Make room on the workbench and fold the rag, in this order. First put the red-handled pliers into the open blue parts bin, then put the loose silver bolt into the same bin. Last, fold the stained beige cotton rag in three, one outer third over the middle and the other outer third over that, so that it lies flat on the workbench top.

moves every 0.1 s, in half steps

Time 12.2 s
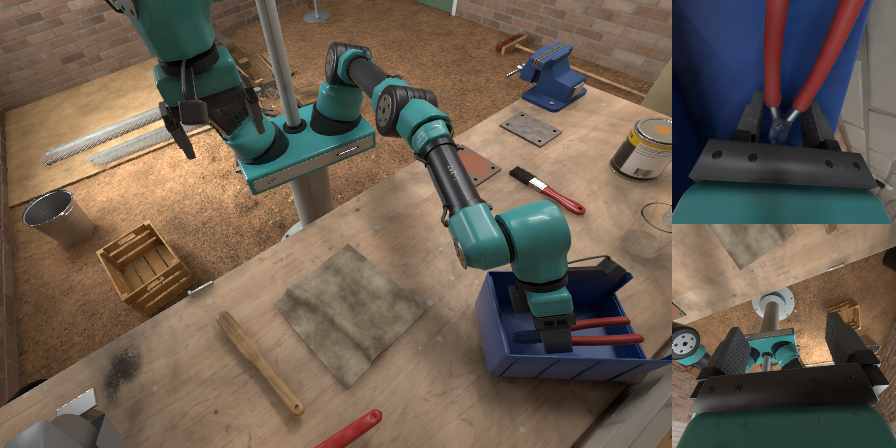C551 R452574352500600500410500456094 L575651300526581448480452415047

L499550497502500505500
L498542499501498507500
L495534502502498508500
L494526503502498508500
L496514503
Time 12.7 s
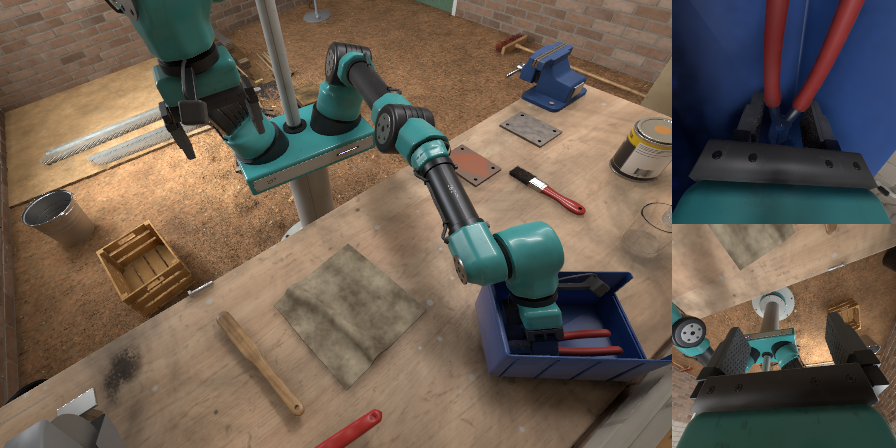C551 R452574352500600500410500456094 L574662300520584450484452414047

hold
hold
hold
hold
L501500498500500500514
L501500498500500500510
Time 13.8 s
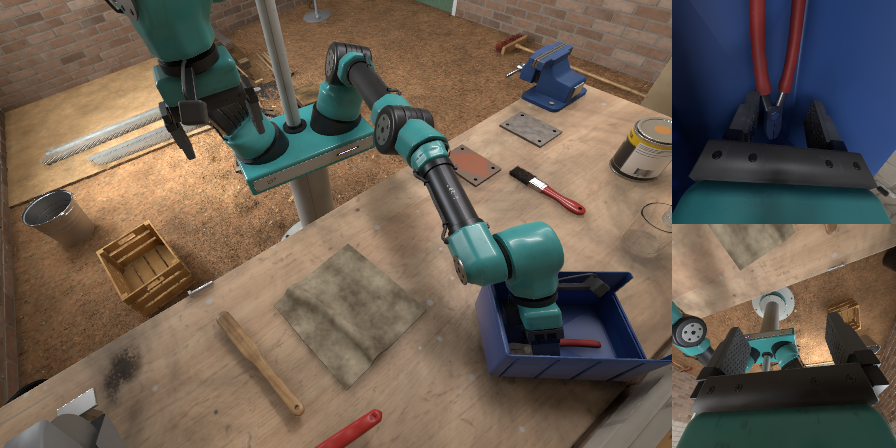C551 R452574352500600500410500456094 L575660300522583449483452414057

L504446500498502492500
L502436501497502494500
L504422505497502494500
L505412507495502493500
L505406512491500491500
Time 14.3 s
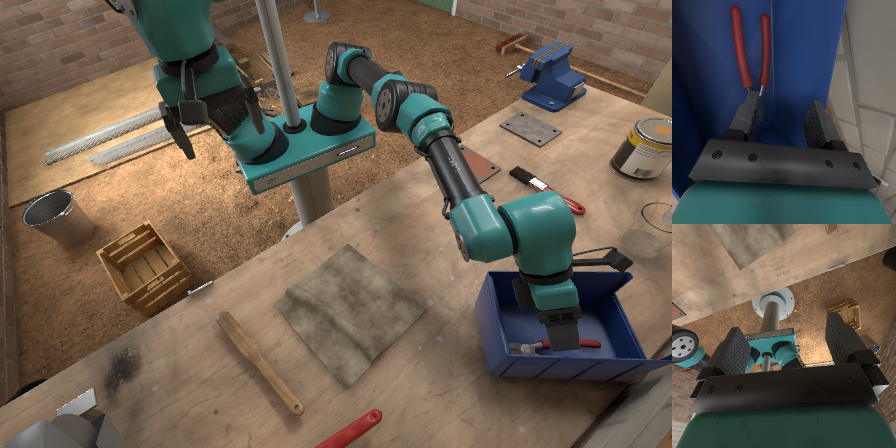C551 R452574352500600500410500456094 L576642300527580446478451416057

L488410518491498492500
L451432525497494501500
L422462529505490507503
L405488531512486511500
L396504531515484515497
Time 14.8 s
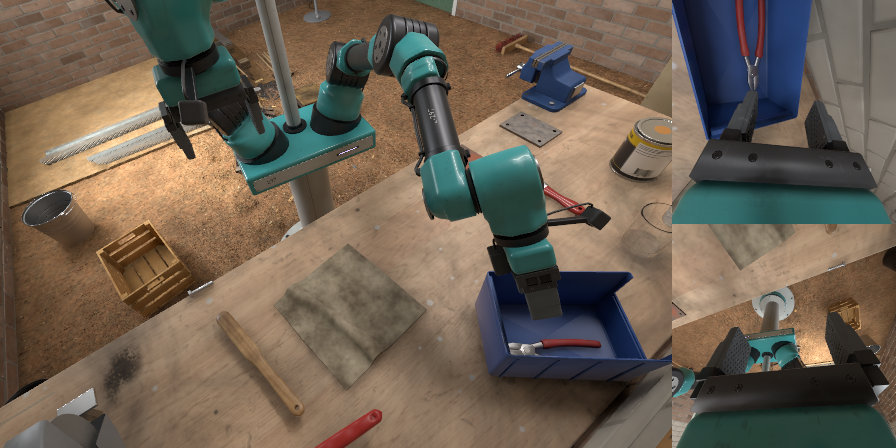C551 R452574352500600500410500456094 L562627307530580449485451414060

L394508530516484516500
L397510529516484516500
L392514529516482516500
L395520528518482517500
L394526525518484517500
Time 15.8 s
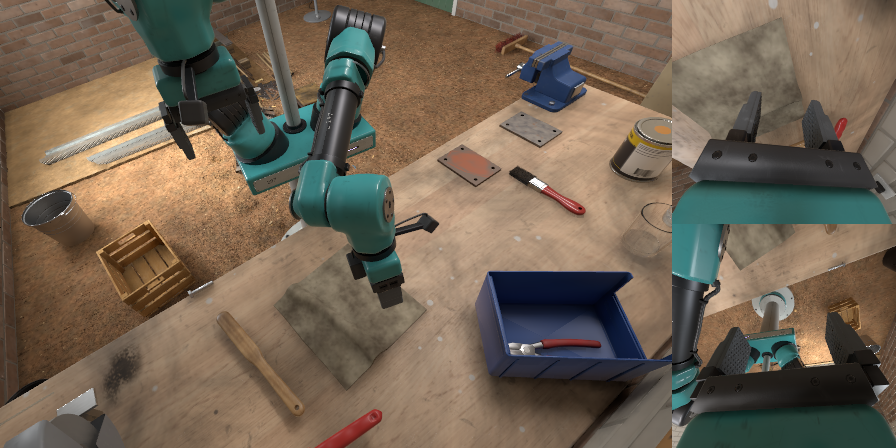C551 R452574352500600500410500456094 L505641322515597483525479405052

L400548519516484516500
L397544520516482516500
L397538520516482516500
L399532521515486515497
L399526521509490509500
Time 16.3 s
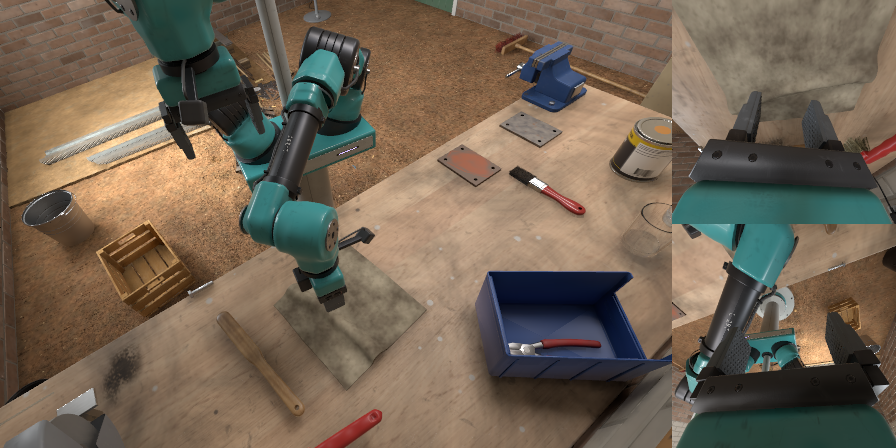C551 R452574352500600500410500456094 L478652327502600498541498409052

L394520521504490505500
L394514521502492501500
L393512523500494500500
L395506524499494502500
L395504524499494502500
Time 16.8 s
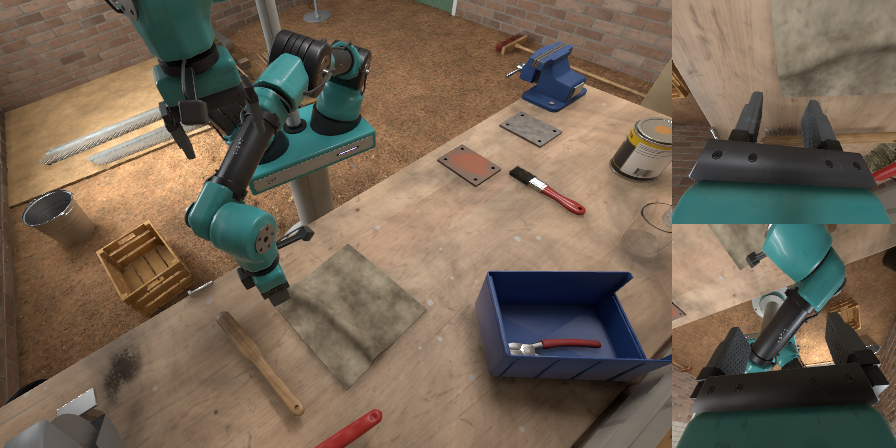C551 R452574352500600500410500456094 L449656333500600500548500412049

L393502523500494500503
L395502524500494500497
L395502524500494500500
L396504522500494500494
L399504521500494500500
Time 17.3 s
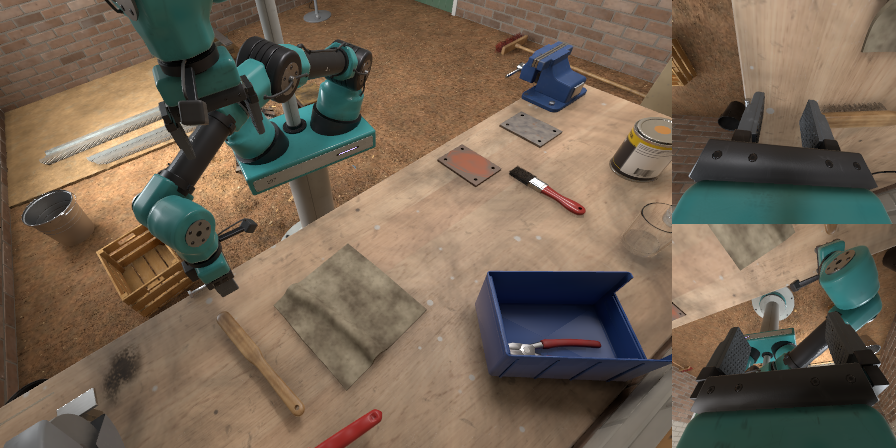C551 R452574352500600500410500456094 L420657340501600500553500415046

L409508520500494500500
L427518516
L453528510501498503500
L474530506
L493522501
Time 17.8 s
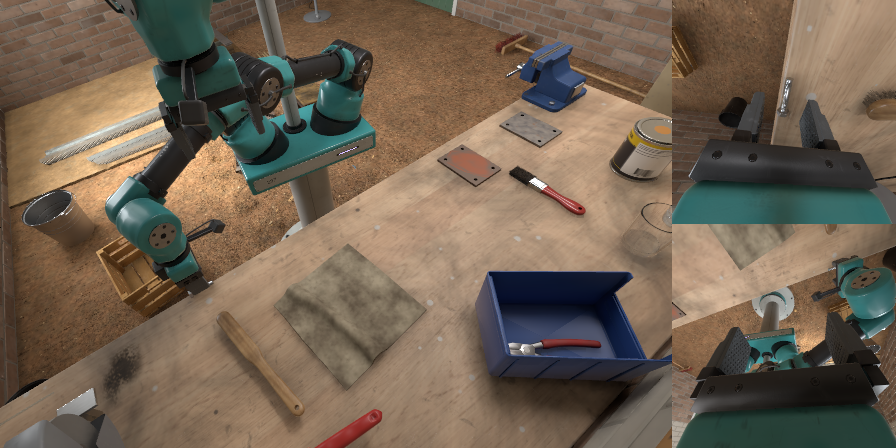C551 R452574352500600500410500456094 L404662344500600500555500417046

L499512502
hold
L500500500
hold
L501502498500500500484
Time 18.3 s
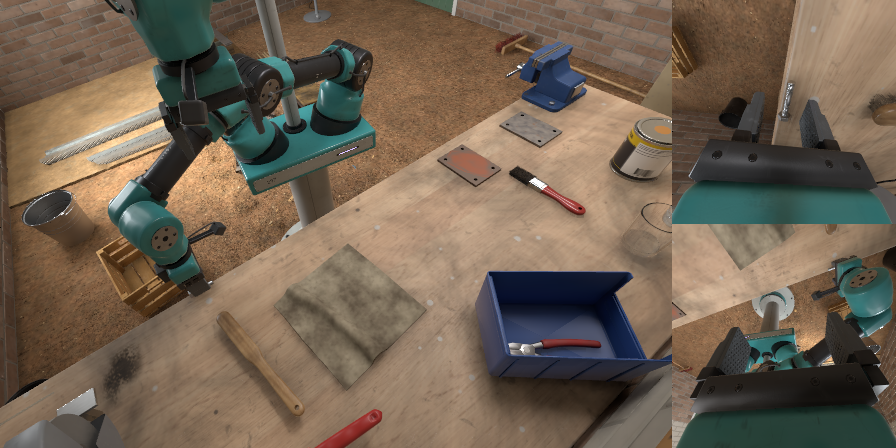C551 R452574352500600500410500456094 L403664344500600500555500417046

L500506496500498500500
L501510494
L500510496500498500500
L501510498
L501510498
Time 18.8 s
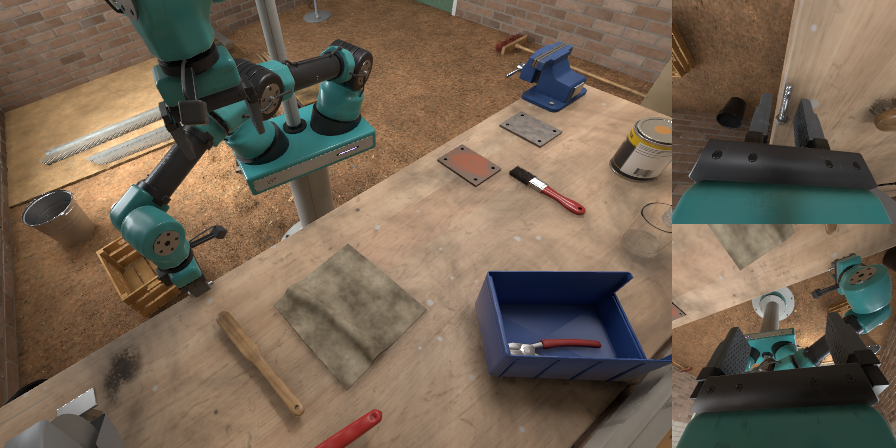C551 R452574352500600500410500456094 L404666343500600500556500417030

L501512498
L500512500
L500512500
L500512500
L500512500
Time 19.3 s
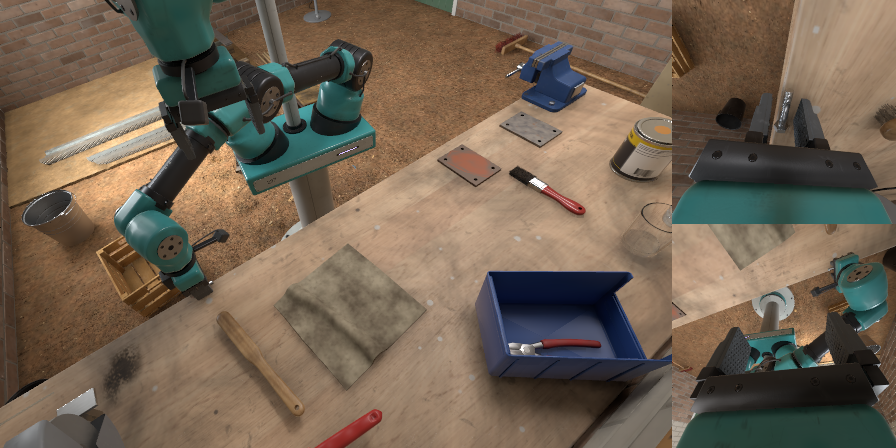C551 R452574352500600500410500456094 L404669343500600500556500417030

L500510500
L500512500
L500500500
hold
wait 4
L500500500500500500470
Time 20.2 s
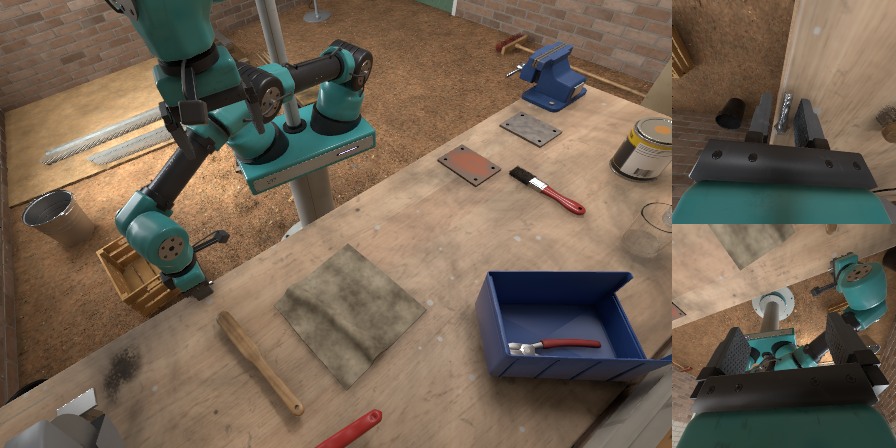C551 R452574352500600500410500456094 L404670343500600500556500417030

hold
hold
L500498500
hold
hold
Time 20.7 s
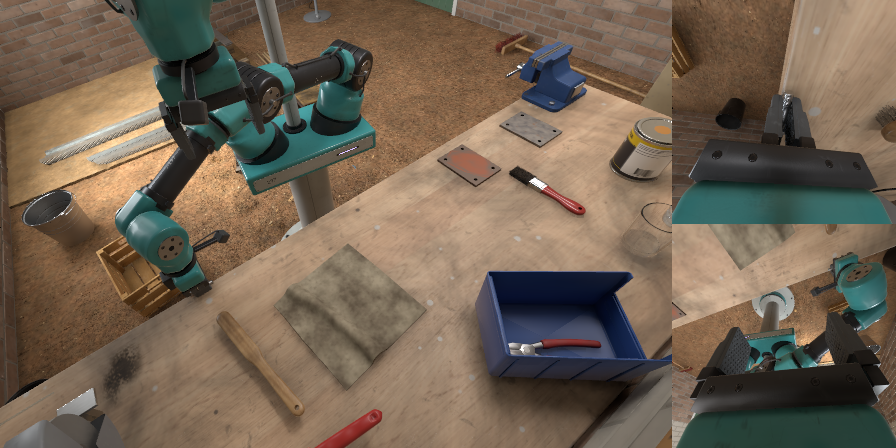C551 R452574352500600500410500456094 L404670343500600500556500417008

L500496500
L502480501
L510464499
L533452494500502500500
L561450486500504500500
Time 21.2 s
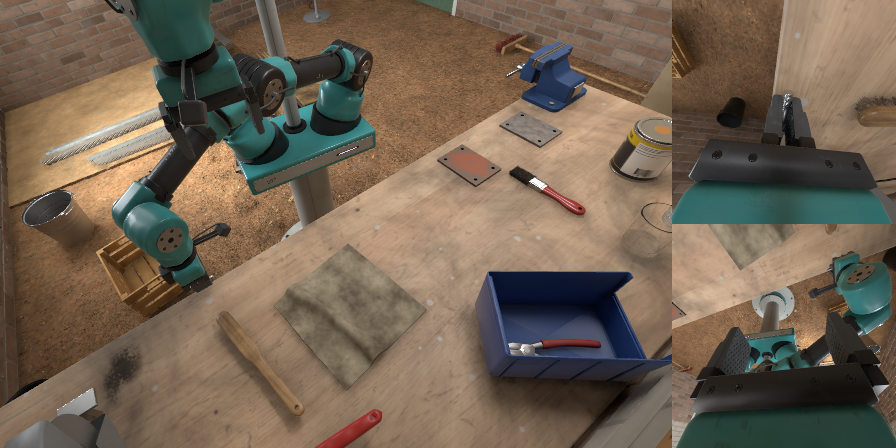C551 R452574352500600500410500456094 L409661342500600500556500417008

L584464481500504500500
L597486479501506498500
L603494480500508500500
L602494482500506500500
L604492478500506500500
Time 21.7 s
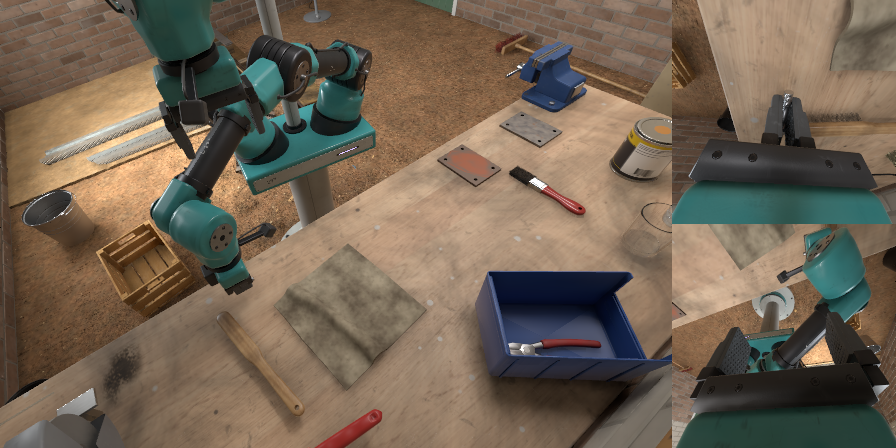C551 R452574352500600500410500456094 L435657336500600500551500414008

L601496479501506498500
L604494478500506500500
L603492480500508500500
L603488480498508499500
L601486479498506499500
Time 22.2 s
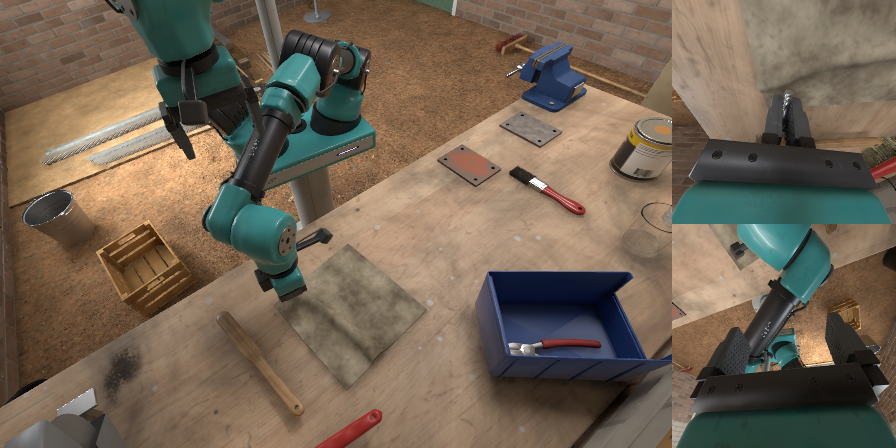C551 R452574352500600500410500456094 L463655330500600500545500411008

L601480479498506499500
L601476479496508495500
L599472480490510494500
L599466480484512491500
L599460480481514489500
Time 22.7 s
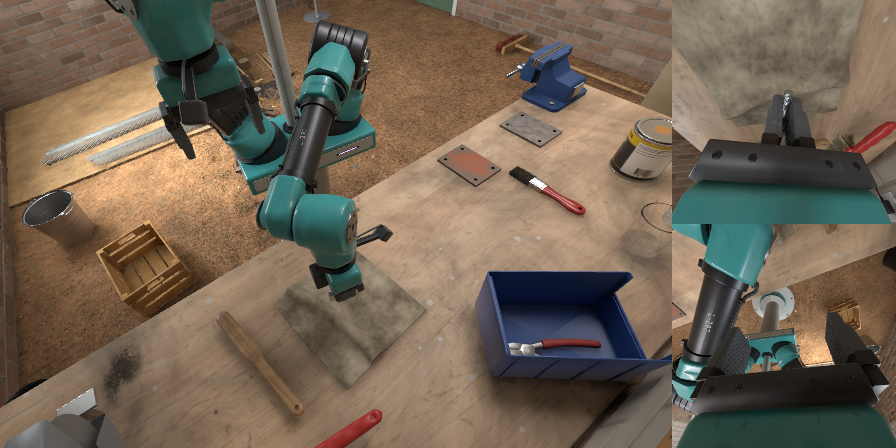C551 R452574352500600500410500456094 L491647324504599491536490407008

L594456479480514491500
L594452479480514491500
L593452481481512489500
L593452481481512489500
L594456479480512491500
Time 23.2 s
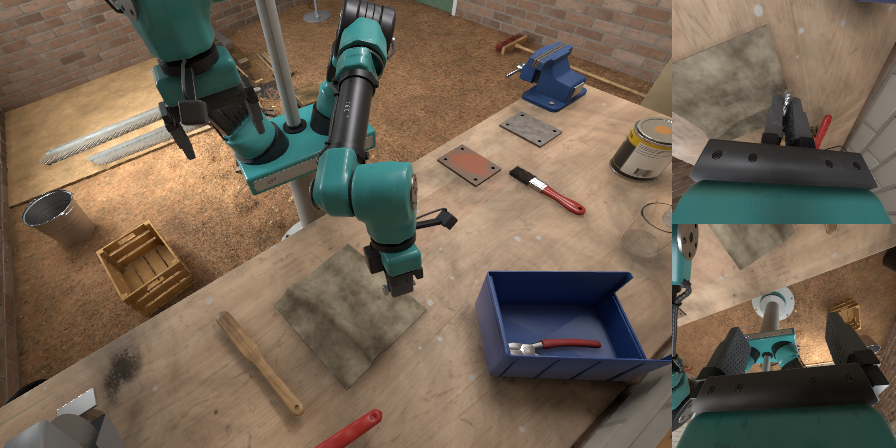C551 R452574352500600500410500456094 L516635319511595472522470407008

L596460476480514491500
L598468472480514491500
L600478469481512489500
L602488465481512489500
L599498462480514491500
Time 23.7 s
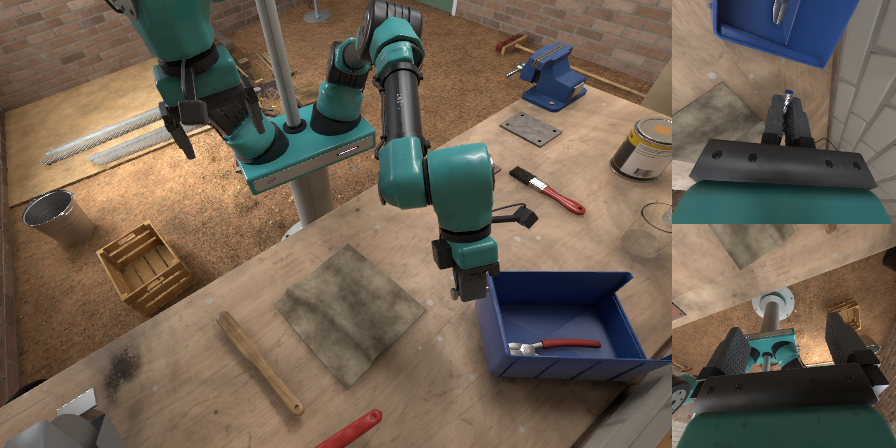C551 R452574352500600500410500456094 L543628311514588454508452412008

L599504462480514491500
L595506461480512491500
L592506462482512492500
L580506467484510491500
L562506475488508493500
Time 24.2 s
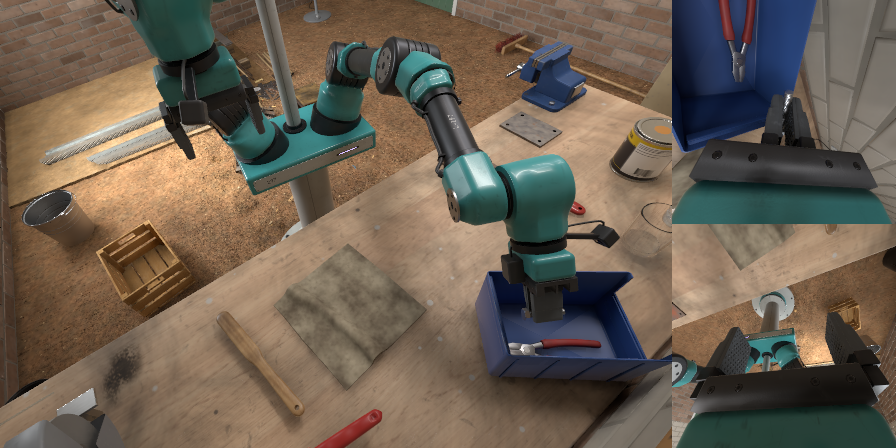C551 R452574352500600500410500456094 L567630301515578439494439421008

L545504482491506495500
L530502487493502496500
L514500492
L504500497
hold
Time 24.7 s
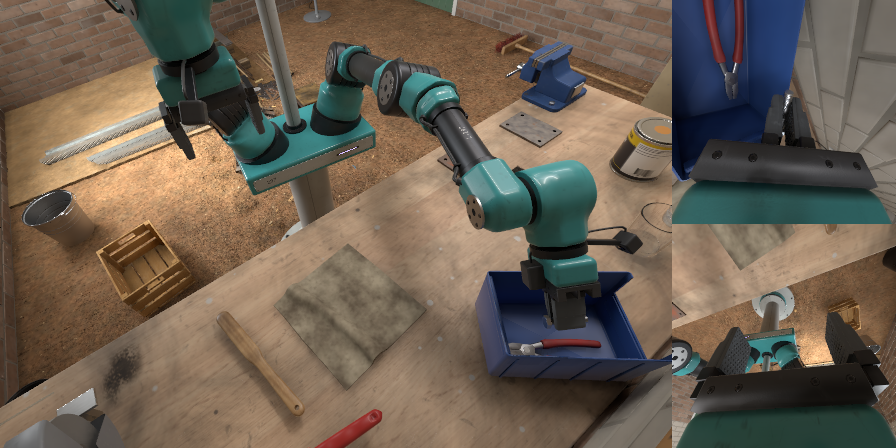C551 R452574352500600500410500456094 L573630299515575436491436424008

hold
L498520499502502501500
L499542497505502503500
L502568497507500504500
L500580496508500502500
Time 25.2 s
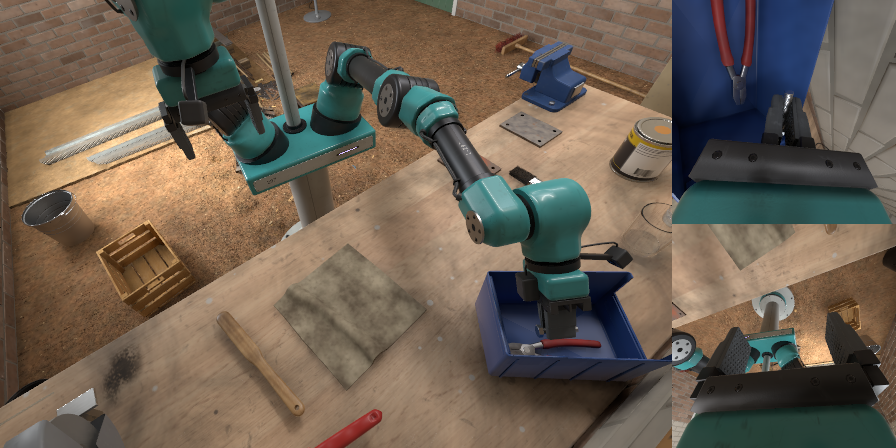C551 R452574352500600500410500456094 L573641298513578438492439421008

L503580495506500501500
L499576493503498502500
L501560498503498502500
L497554501505498503500
L497540505505498503500
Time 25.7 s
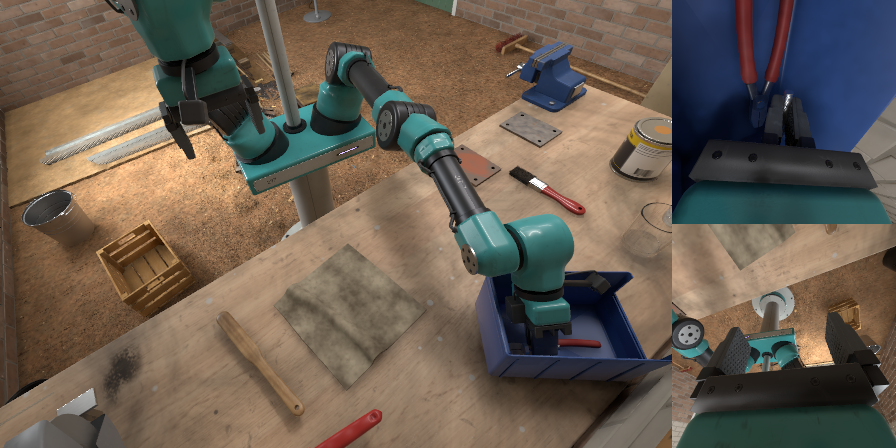C551 R452574352500600500410500456094 L573658298512581442494442418008

L497532505505498503500
L500514504
hold
hold
hold
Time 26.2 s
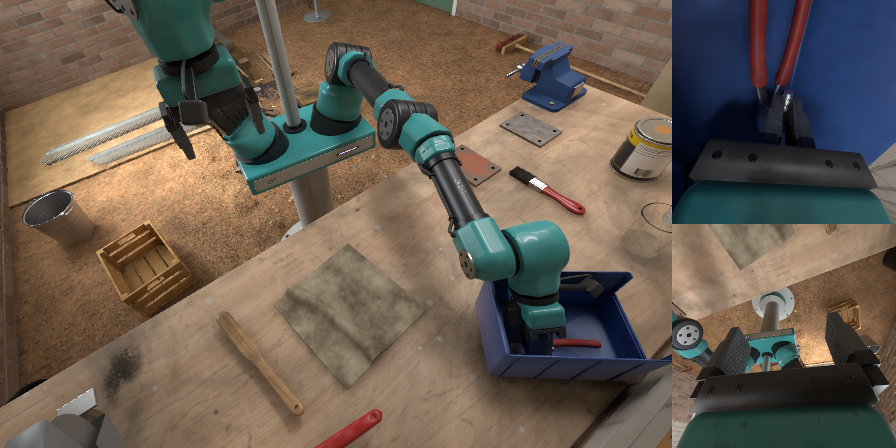C551 R452574352500600500410500456094 L572661298512582444495444417008

hold
hold
R504514493500498500497 L500500500500500500515
R507534483501496498492 L500498500
R513558473502494497500 L502486497498500499500
R515572465502494497493 L503470495495502497500
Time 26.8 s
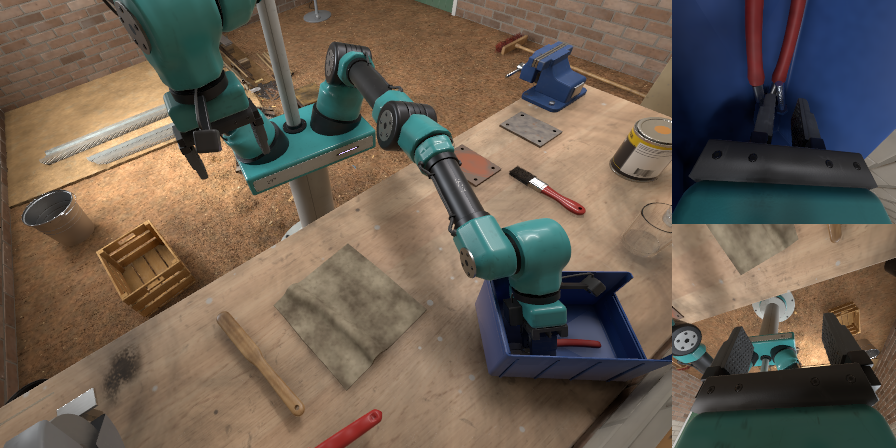C551 R454583348502600501412502453082 L573659298512581443495443418023

R518584460503492495500 L501458494495504497500
R519590458503490495493 L501444498495502497500
R520590456503490495500 L499436502497502498500
R519588458502490497494 L501424507497500498500
R516576463502492497500 L495430509497500498500
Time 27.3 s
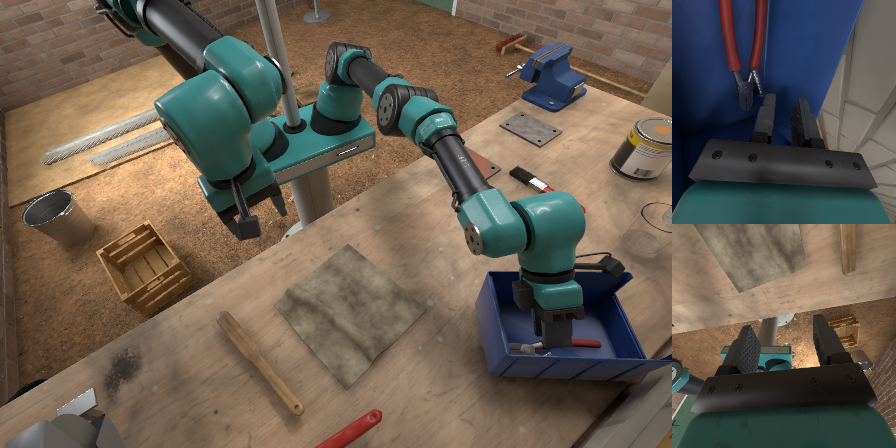C551 R459606336505600505416507445066 L573643298513578439492440421023

R516566468502494497500 L493430512494500499500
R515562469502494497493 L492434518494500499500
R515572465502492497500 L494440543503498502500
R518584460503492495494 L498446570514498503500
R520590456503492495500 L506454591522496506500
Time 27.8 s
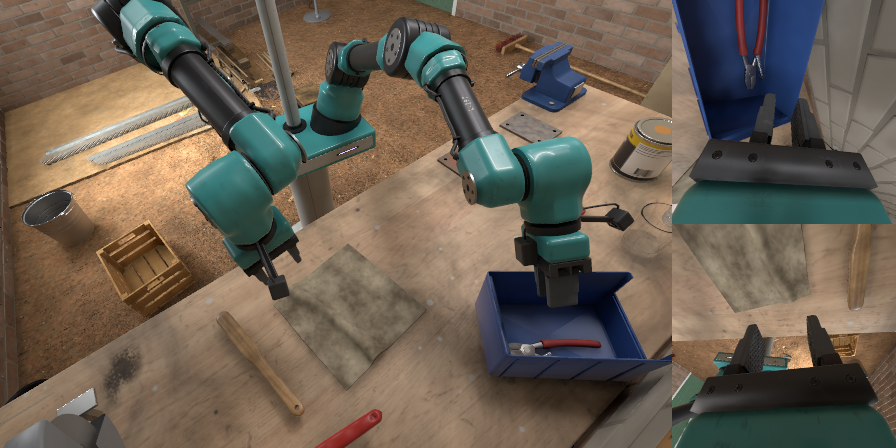C551 R464626326509599508421512440053 L572626310514581442494443418023

R520588456502490497493 L510466597527494508500
R519590458502490497500 L515474600529494509500
R519592458503492495494 L518478602529496509500
R517588461501492494500 L520486603529496509500
R516586468500492496500 L524490605529494509500
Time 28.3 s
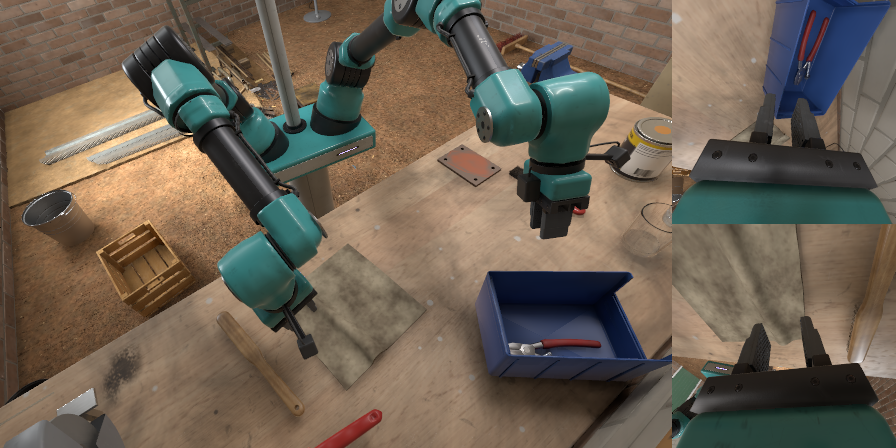C551 R469651315512599511427517434039 L576620338509593465502465406023

R512574479501494498500 L524492605531494510500
R504564489 L525494603531494510500
R500546496 L525492603530496508500
R500530500 L524494596527496508500
R500514500 L520494582524496506500
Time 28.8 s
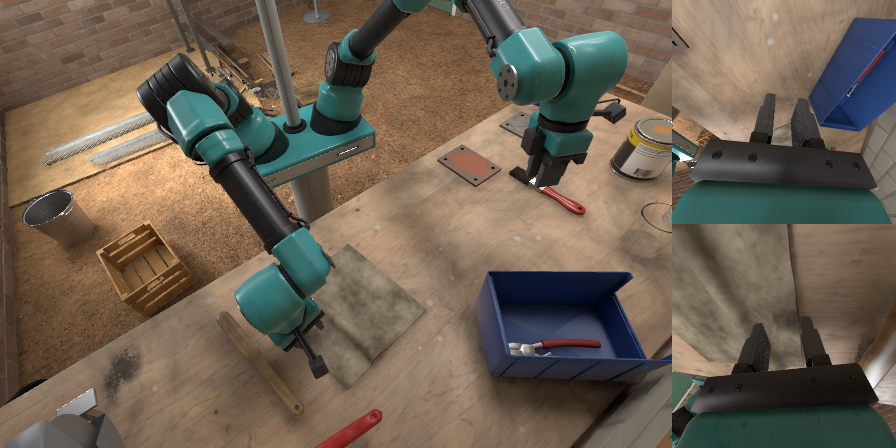C551 R470664313512598512428517433039 L583618365503599490508490401023

L517496564519496506500
L510498547516498504500
L507500532510498503500
L503498515
L502500505502500501500
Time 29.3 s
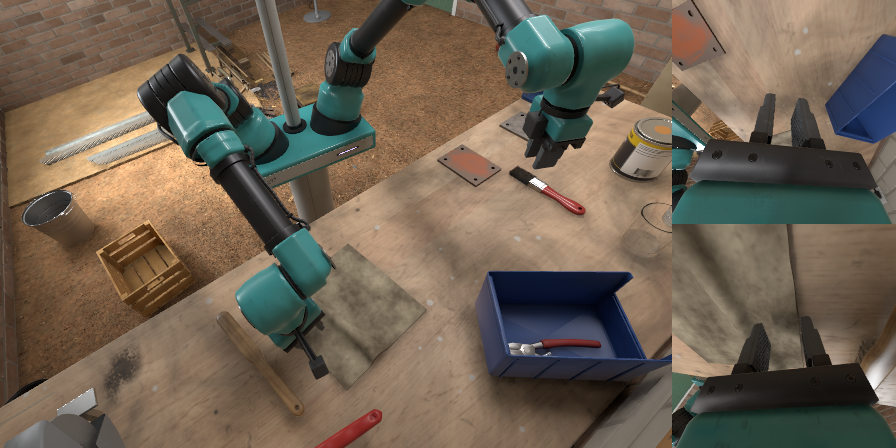C551 R470664313512598512428517433039 L585617374500600499510499401023

L500500500
hold
hold
R500504496500502500500
R501508494
R501510494500502500500
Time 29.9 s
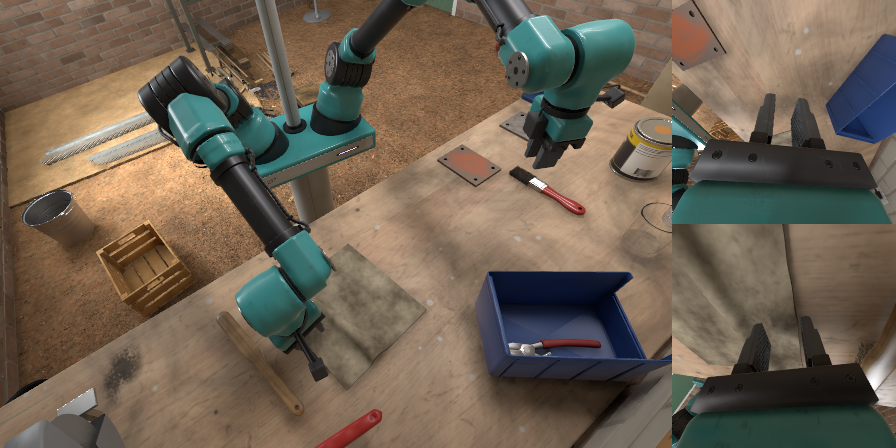C551 R470665312512598512427517433039 L585618374500600500510500400023

R501508494
R500510496
R499512497
R500512500
R500510500
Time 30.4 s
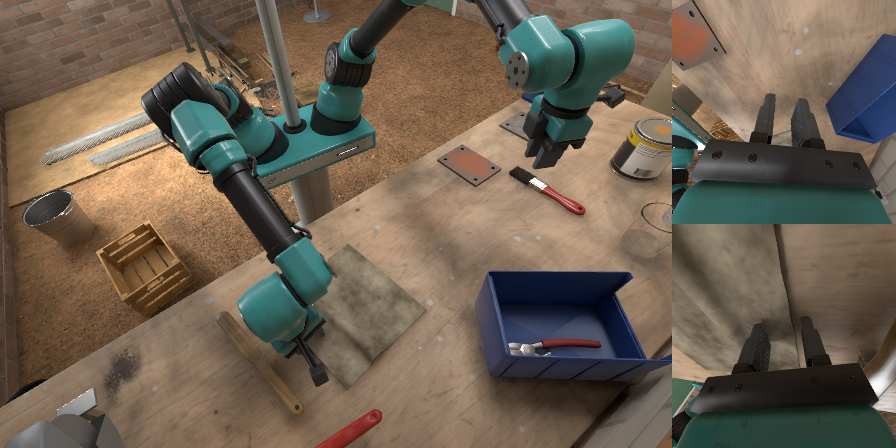C551 R470668311513599512427517434039 L585618374500600500510500400023

R500510500
R500500500
hold
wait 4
R502500501500500500492
R503500502500500500482
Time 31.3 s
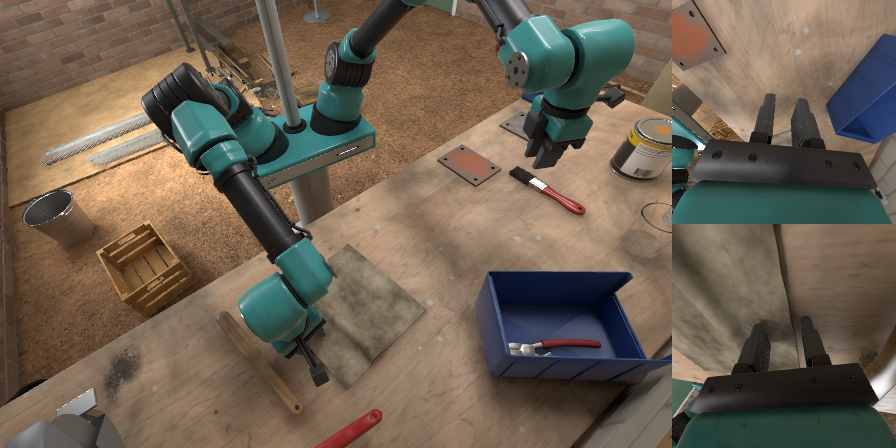C551 R470668311512599512427517434040 L585618374500600500510500400023

R505500503
R503500504500500500480
R503500504
R503500502500500500494
R505500503500500500495
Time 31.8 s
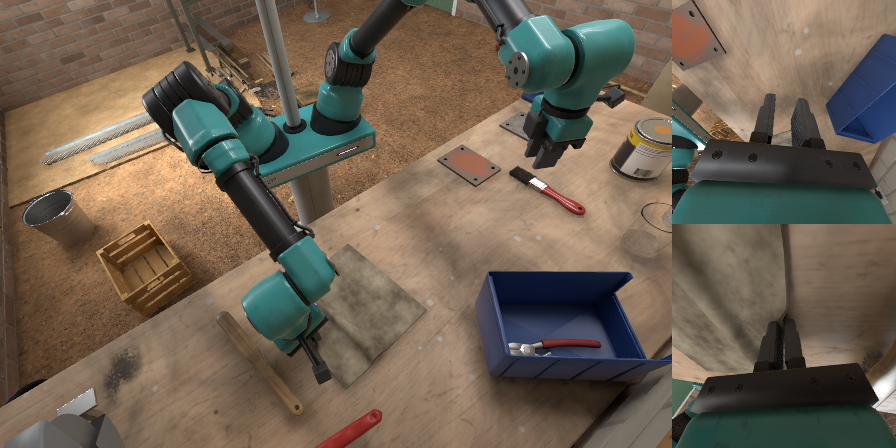C551 R471668312512599512427517434004 L585618374500600500510500400023

hold
R503502504
R503500504
R504496505496500503500
R507494504491500509500
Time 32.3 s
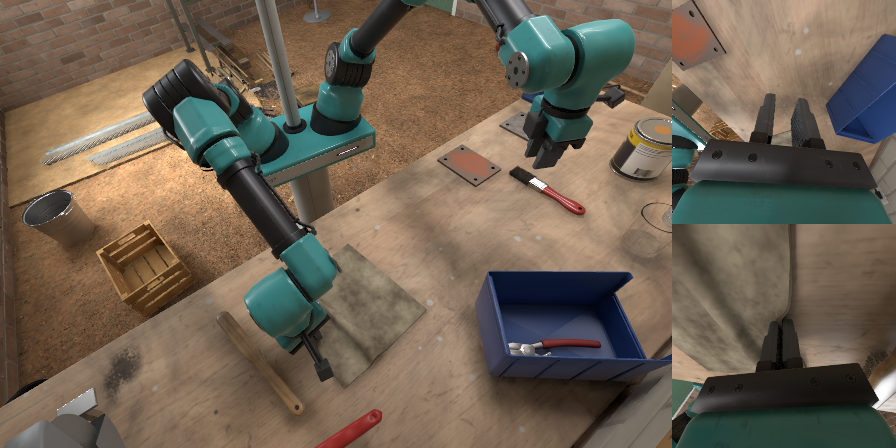C551 R472668313512599511427516434003 L585618374500600500510500400023

R509486508486500517500
R510480510480500523500
R514478512476500526500
R515480513476500526500
R517482514475500527500
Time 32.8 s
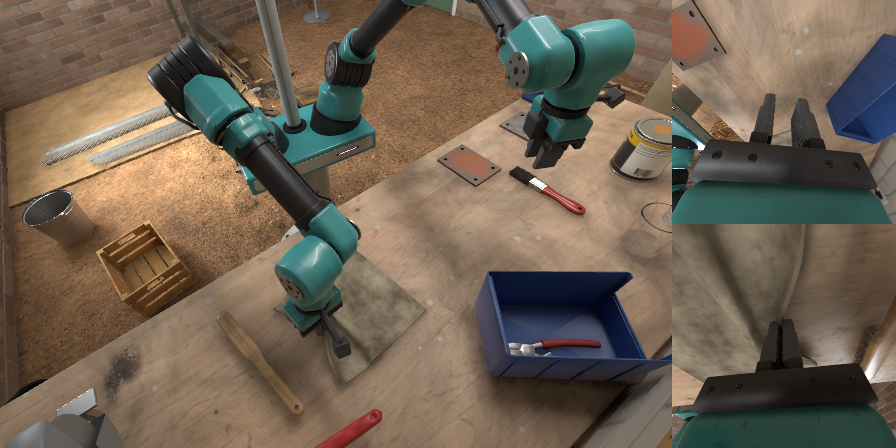C551 R475663316491599493426488434003 L585618374500600500510500400023

R518486517475500527500
R521488519475500527500
R521490519475500527500
R527492525475500527500
R529492526476500526500
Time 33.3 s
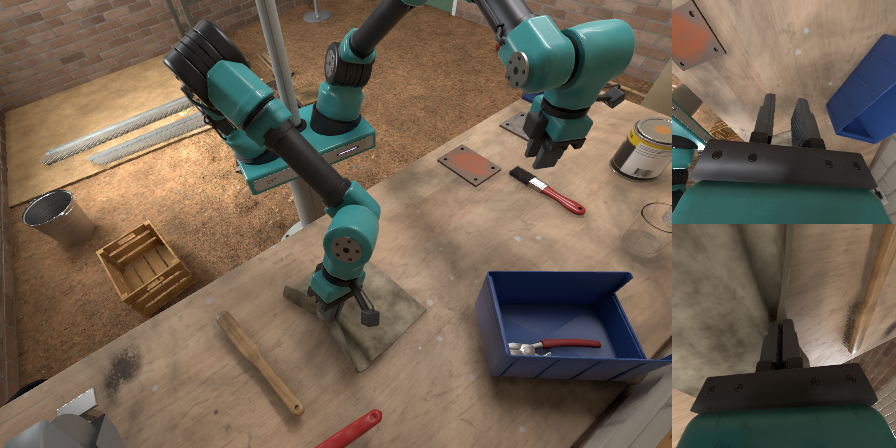C551 R481660321467590471433456440003 L585617374500600500510500400023

R529494526477498524500
R527500522479498521500
R523506520487500515500
R522510522492500509500
R522516522
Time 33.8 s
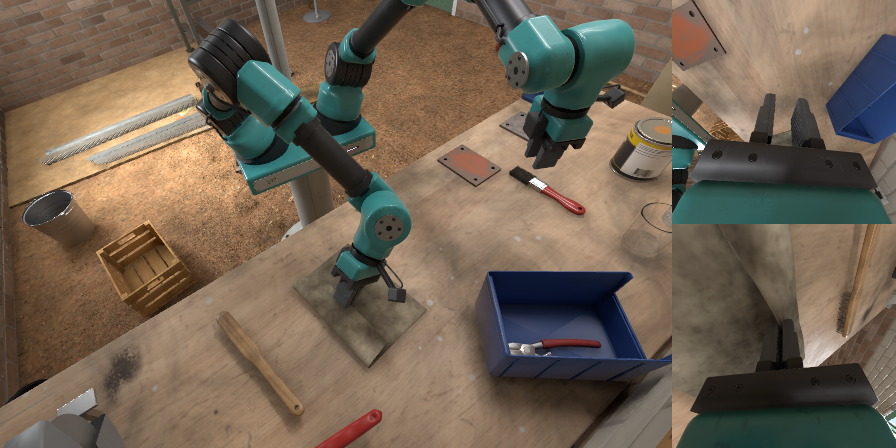C551 R488660327453577457443436448003 L585618374500600500510500400023

R524522523499500502500
R523524520
R518520517
R509510508
hold
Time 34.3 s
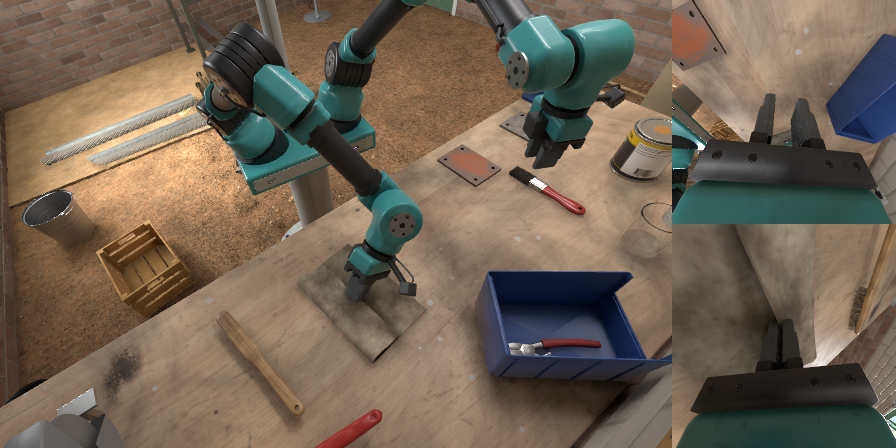C551 R493665332452577457443436449003 L585618374500600500510500400023

R500500500
hold
R500500500500500500515
hold
hold
hold
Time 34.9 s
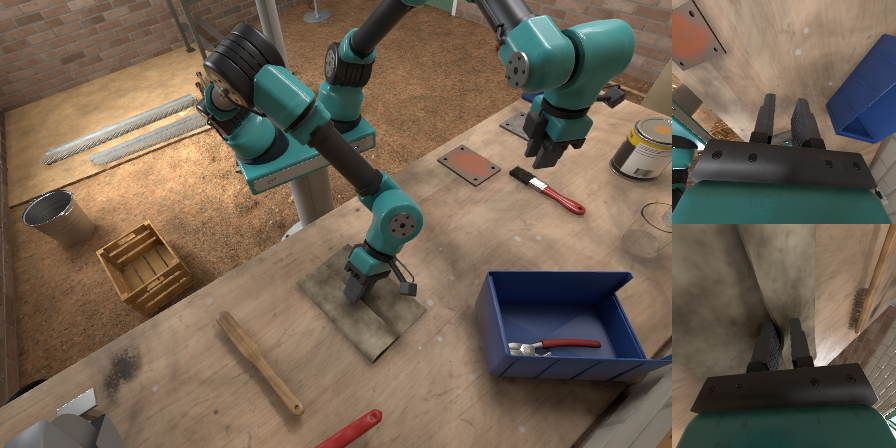C551 R493665332452577457443436449018 L585618374500600500510500400023

R502498501
R508488507
R517476514501500498504
R522472522507500492500
R526474524516500484508
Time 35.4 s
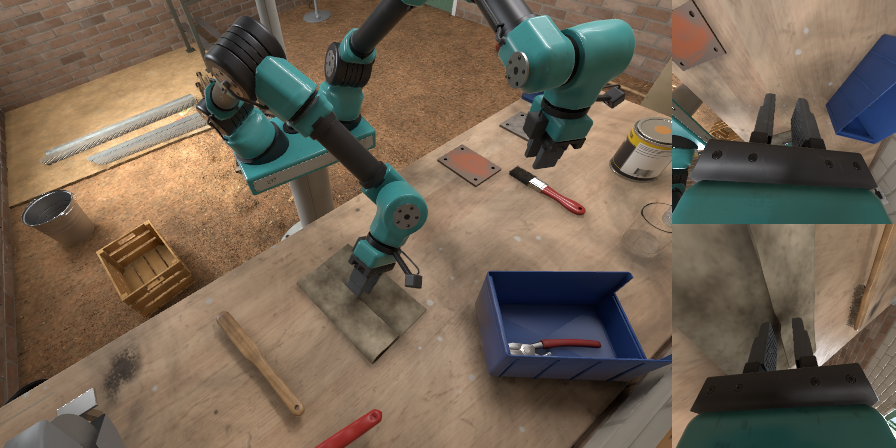C551 R496661335454579458442438447022 L585618374500600500510500400023

R527478525525500473500
R531484527531502465508
R529490526535502462500
R529498526531500465500
R527512525523500476500
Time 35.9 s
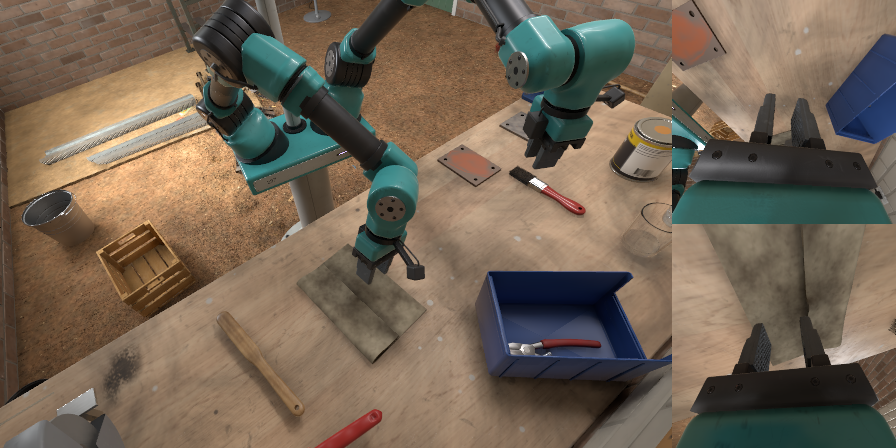C551 R504658342481597483428474435038 L585618374500600500510500400023

R526522524512500486500
R518528517506500494500
R510524510501500498505
R504516505
R502504501500500500497
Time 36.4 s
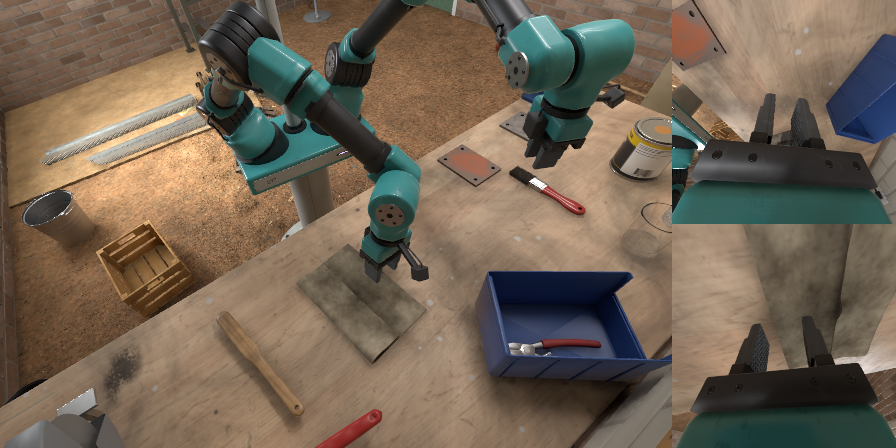C551 R508663346487598488427482434043 L585618374500600500510500400023

hold
hold
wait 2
R500502500
R497506501
R497510501
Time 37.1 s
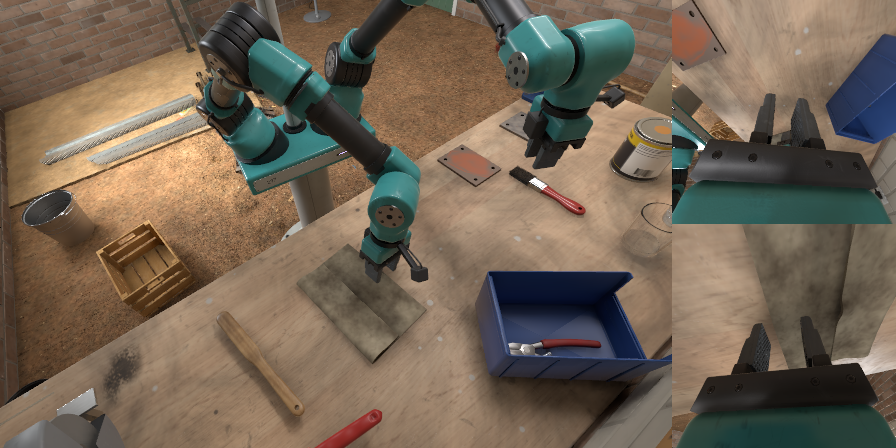C551 R508664346487598488427482434040 L585617374500600500510500400023

R498512499
R498512499
R497512501
R497510501
R500510500
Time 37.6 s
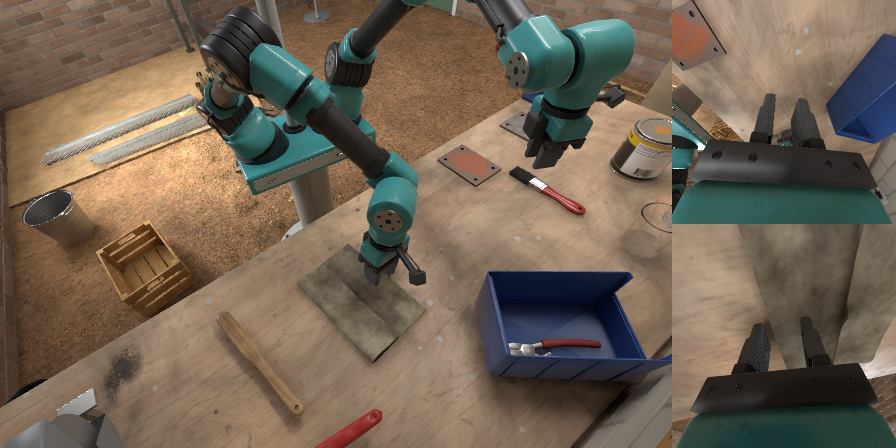C551 R508667346487598488427482434040 L585618374500600500510500400023

R500512500
R500512500
R500512500
R500500500
hold
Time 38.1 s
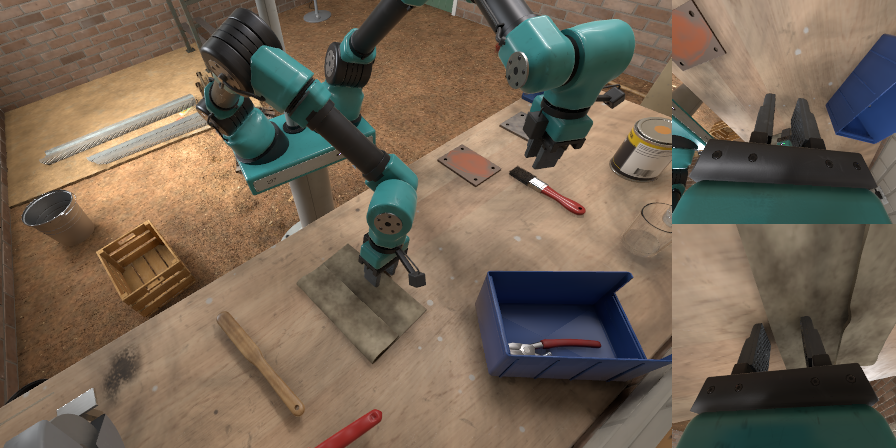C551 R508668346487598489427483434040 L585618374500600500510500400023

hold
hold
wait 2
R499500497500500500492
R497500496500500500482
hold
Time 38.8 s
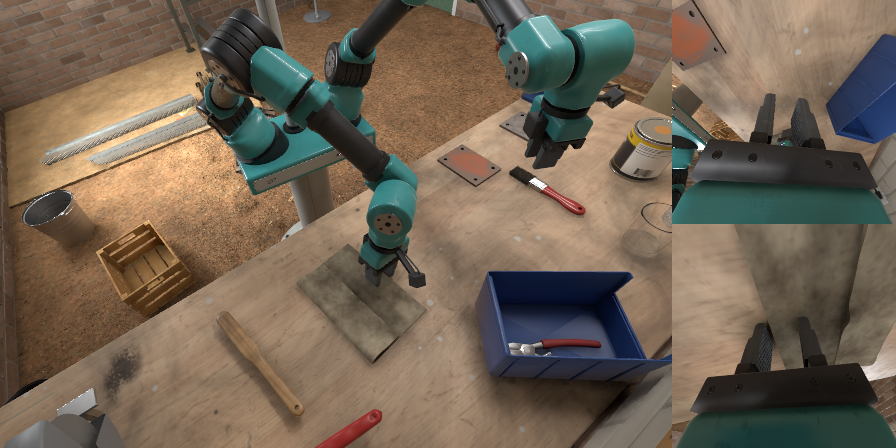C551 R507668345487598488427482434030 L585618374500600500510500400023

R497500498500500500480
R497500498
R496500495500500500487
hold
R497500496
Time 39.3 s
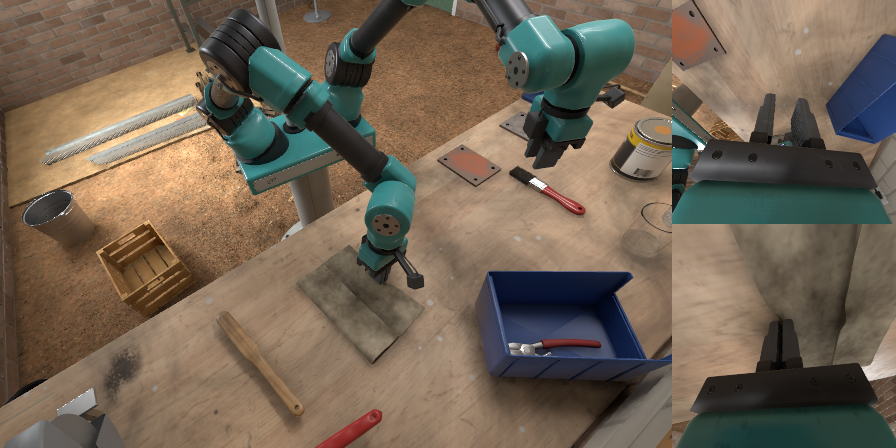C551 R507668344487598488427482434003 L585617374500600500510500400023

R497502498
R495502497501500498500
R495500497505500496500
R494496494509500491500
R491490492516500484500
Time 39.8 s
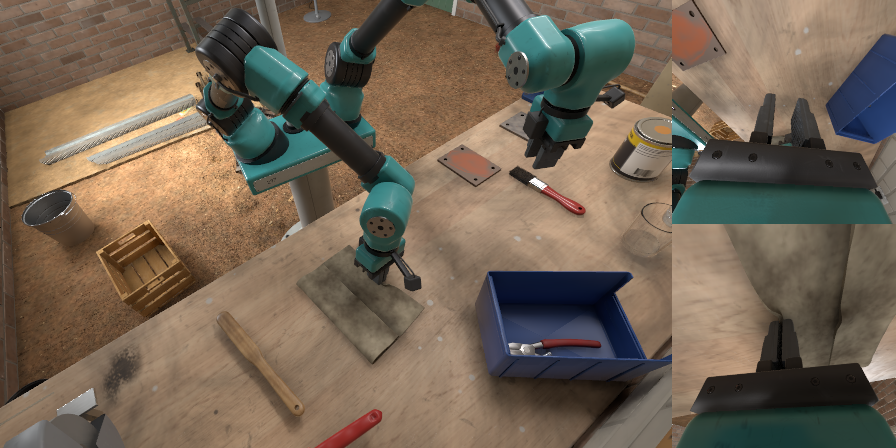C551 R506667344490599492426487434002 L585618374500600500510500400023

R488484489520502477500
R485480487524500474500
R484480484525500473500
R479482481525500473500
R475484479525500473500
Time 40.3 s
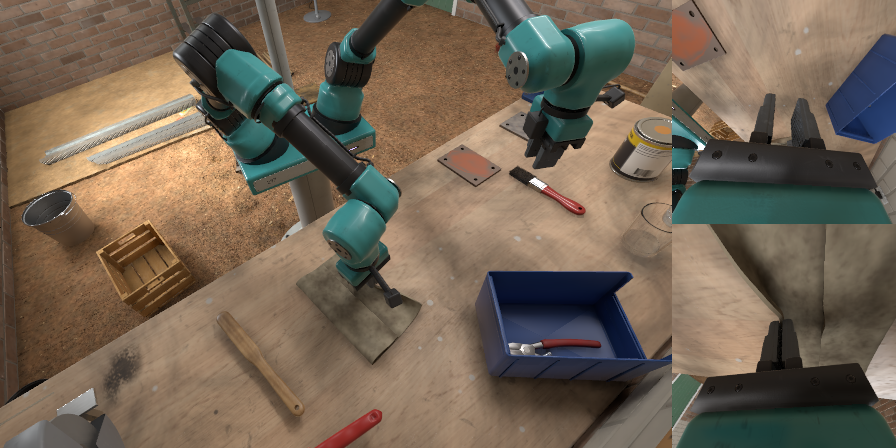C551 R501662340514598512427518434002 L585618374500600500510500400023

R474486476525500473500
R473488475526500473500
R469492473526500473500
R465492469525500473500
R467496470522500473500
